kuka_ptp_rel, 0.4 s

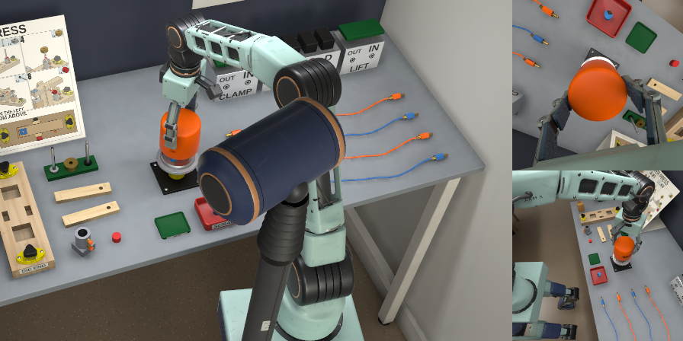R joints -8 25 21 91 -9 65 -28, 495 203 1019, 0 0 -100, -85 52 0, 88. Torso joints 329. Base. Camera -798 423 2427, 62 -20 -76, -17 -98 12

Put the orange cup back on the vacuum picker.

PTP_REL {A1 -0.43, A2 2.27, A3 -0.56, A4 2.84, A5 -1.00, A6 -5.00, A7 0.83}
GRIP(78.6)
